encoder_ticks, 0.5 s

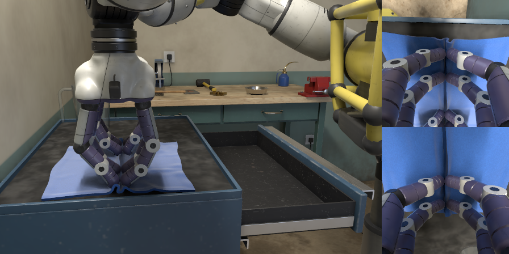R joints 116 -6 -114 67 125 -78 44, 715 133 984, 0 0 -100, 95 33 0, 0, tips 29 -14 232, 29 11 232, -29 14 232, -29 -14 232. L joints 128 41 -125 107 -65 76 73, 651 316 984, 0 0 -100, 95 33 0, 0, tips 29 14 232, 29 -12 232, -29 -12 232, -29 13 232. Torso joints 571. Camera 404 945 1242, 16 -96 -24, -99 -16 0
3369,1981,748,2809,3472,1161,2551,0,29,-14,232,29,11,232,-29,14,232,-29,-14,232,3504,2514,629,3260,1309,2913,2876,0,29,14,232,29,-12,232,-29,-12,232,-29,13,232,571

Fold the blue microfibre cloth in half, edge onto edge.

3371,1980,749,2808,3471,1157,2553,27,29,-30,235,29,29,235,-29,29,235,-29,-29,235,3505,2517,631,3259,1311,2914,2873,27,29,29,235,29,-29,235,-29,-29,235,-29,29,235,571
